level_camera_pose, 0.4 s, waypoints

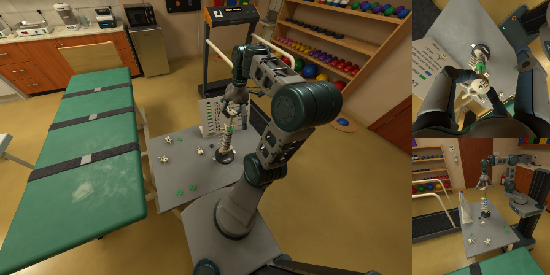R 132 457 514, 0 100 0, -91 0 -41, 36, tips 0 -27 157, 100 0 155, 0 27 157, -110 0 150. Base. Head -22 52. Camera 858, 0 78 62, 100 0 0
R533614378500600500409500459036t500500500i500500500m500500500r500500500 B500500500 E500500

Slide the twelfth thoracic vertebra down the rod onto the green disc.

R533616378500600500409500459020t500505499m500492497r499500500
